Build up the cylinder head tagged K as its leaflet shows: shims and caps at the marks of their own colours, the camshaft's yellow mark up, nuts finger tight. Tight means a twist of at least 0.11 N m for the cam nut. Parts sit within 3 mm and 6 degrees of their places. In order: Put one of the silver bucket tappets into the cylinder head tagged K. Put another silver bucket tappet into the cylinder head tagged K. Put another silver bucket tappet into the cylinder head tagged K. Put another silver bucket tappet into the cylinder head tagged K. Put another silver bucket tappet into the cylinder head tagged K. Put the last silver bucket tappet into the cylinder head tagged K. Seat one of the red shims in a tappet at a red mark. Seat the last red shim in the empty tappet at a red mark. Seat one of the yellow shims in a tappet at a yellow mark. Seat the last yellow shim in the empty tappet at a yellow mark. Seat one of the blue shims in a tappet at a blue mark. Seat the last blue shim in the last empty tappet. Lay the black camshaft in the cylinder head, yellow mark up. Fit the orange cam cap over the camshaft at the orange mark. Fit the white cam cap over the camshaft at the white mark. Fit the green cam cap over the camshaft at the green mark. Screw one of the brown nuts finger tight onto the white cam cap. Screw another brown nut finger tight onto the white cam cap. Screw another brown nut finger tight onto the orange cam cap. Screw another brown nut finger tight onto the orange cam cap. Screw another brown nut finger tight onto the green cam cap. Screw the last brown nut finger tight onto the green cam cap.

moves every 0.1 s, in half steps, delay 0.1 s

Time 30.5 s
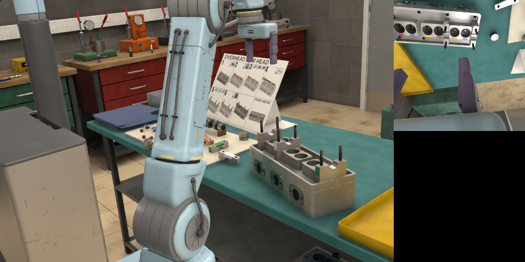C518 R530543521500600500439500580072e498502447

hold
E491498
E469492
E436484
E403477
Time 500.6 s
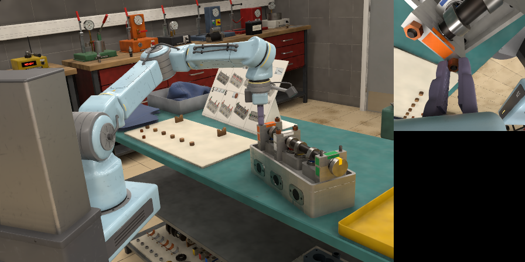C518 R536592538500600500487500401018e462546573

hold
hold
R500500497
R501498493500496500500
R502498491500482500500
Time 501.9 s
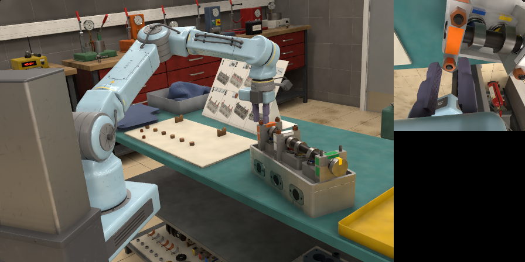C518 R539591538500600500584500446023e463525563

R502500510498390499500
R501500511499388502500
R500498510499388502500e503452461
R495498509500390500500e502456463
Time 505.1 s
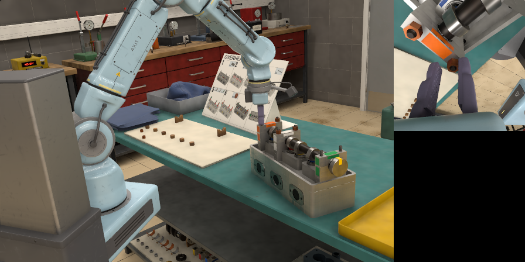C518 R536592538501600500486500401023e478491510

R500500500500500500492
R502502501500500500477
hold
hold
hold
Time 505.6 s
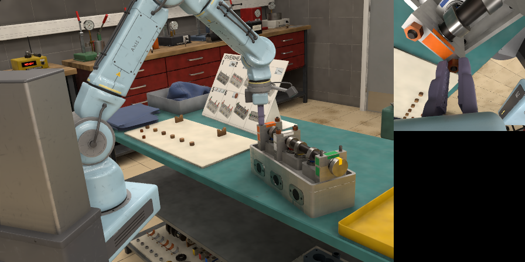C518 R536592538501600500486500401012e478491511

hold
hold
R500500500500508500500
R500500500500516500500
R500500500500526500500
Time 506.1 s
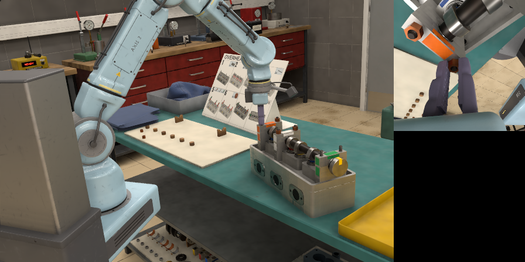C518 R536592538501600500482500402012e478491511

R497500500500534500500
R497500500500544500500
R499500502502552501500
R499500502500554500500
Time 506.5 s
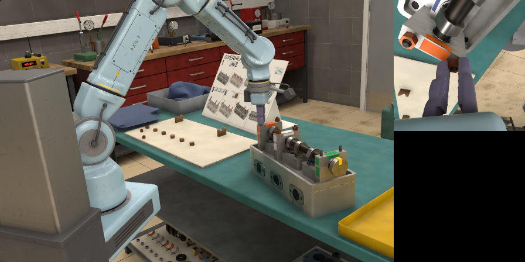C518 R536592538500600500455500411012e476491513

R499500502500554500500
R499500502500556500500
R499500502500556500500
R499500502500554500500
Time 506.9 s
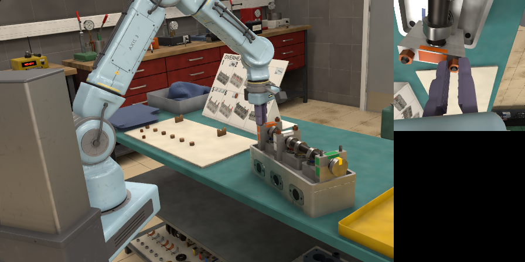C518 R536592538500600500423500437012e474491517

R499500502500554500500
R499500502500554500500e488504524
R499500502500554500500
R500500503500556500500
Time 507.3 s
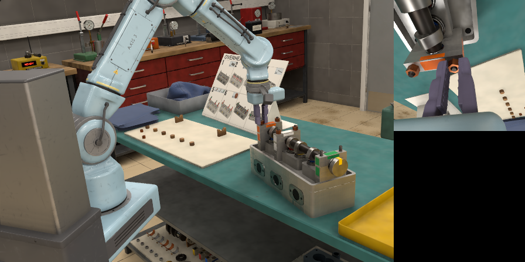C518 R535592539500600500404500474012e472492521

R500500503500554500500
R500500503500554500500
R500500503500554500500
R500500503500554500500
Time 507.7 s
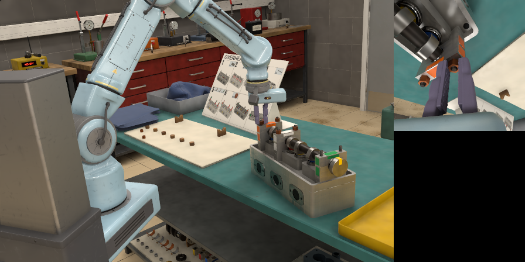C518 R535592540500600500401500515012e471493525

R500500503500554500500
R500500503500554500500
R503500503500554500500
R503500503500554500500e490512528
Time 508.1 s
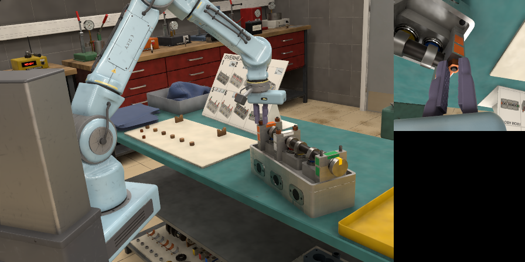C518 R535592540500600500416500554012e469494530

R503500503500554500500
R503500503500556500500
R504500501500554500500
R504500501500554500500
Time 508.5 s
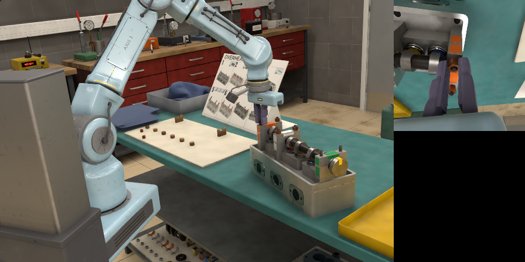C518 R536592541500600500445500584012e467497535

R504500501500554500500
R504500501500556500500
R504500501500556500500
R506500499500554500500
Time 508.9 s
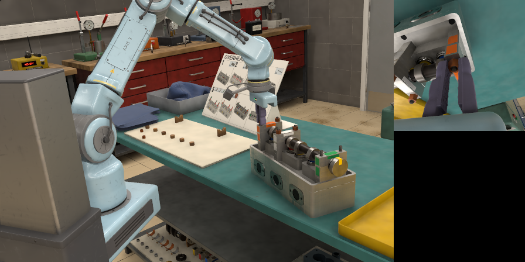C518 R536592541500600500484500599012e466500540

R506500499500554500500e491518529
R504500498500554500500
R504500498498556499500
R504500498498556499500
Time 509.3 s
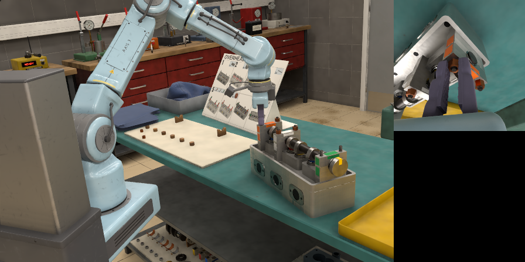C518 R537592541500600500525500597012e464504545

R504498498500554500500
R504498498500554500500
R503498497500556500500
R503498497500556500500
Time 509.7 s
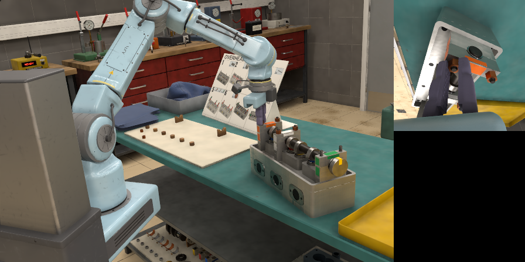C518 R538592541500600500563500578012e463508550

R503498497500554500500e495526525
R503498497500554500500e497528526
R503498497500554500500
R503498497500554500500
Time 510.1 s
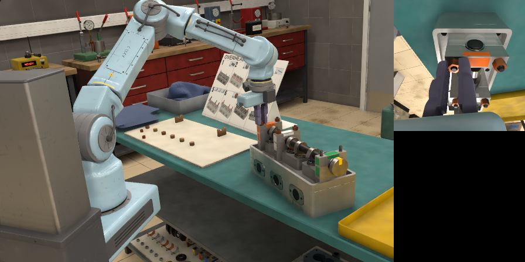C518 R538592540500600500589500546012e463513555

R501498496500554500500
R501498496500554500500
R501498496500556500500
R501498496500554500500
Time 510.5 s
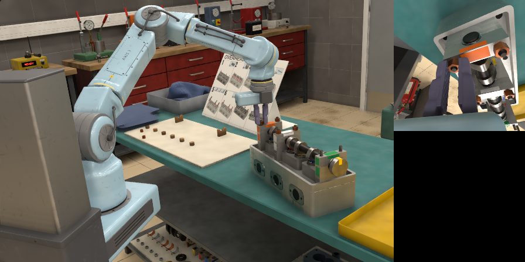C518 R538592540500600500600500506012e462519559

R501498496500556500500
R499498494500556500500e498532522
R499498494500556500500
R499498494498554499500
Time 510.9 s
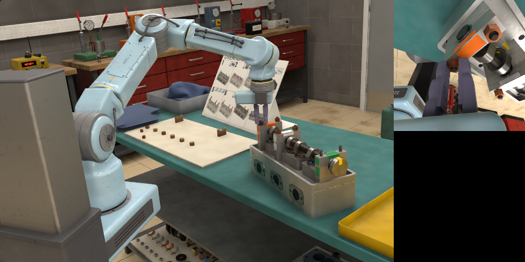C518 R538592539500600500593500464012e462525564

R498498496498554499500
R498498496500554500500
R498498496500554500500
R498498496500556500500
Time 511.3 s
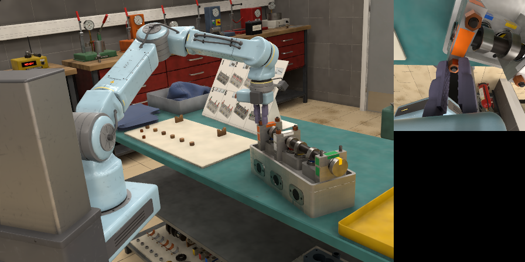C518 R538592538500600500571500430012e462531567

R498498496500554500500
R497498497500556500500
R497498497498554499500e500538516
R497498497498554499500e501540514
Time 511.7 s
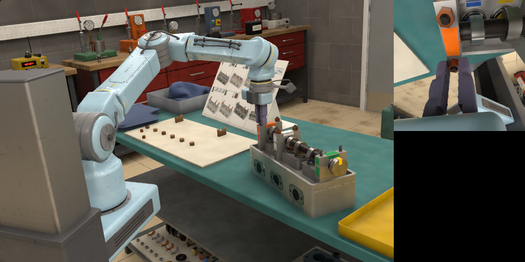C518 R537592538500600500536500407012e462538570

R498498499501552498500
R498498499501546498500
R498498499500538500500
R498498499500530500500
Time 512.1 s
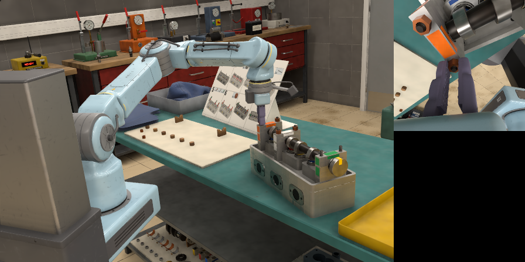C518 R537592538500600500500500400012e462544572

R498498499498522499500
hold
R500498500500502500500
hold
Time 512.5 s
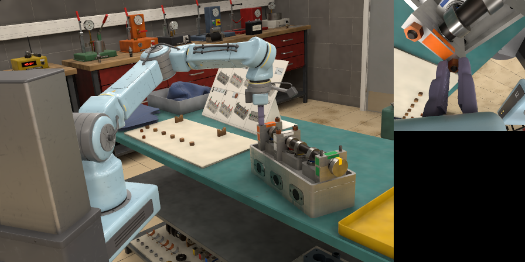C518 R536592538500600500487500401012e462546572

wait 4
R500496500
hold
hold
R500496500500500500514
R500496500500500500511
R500498500
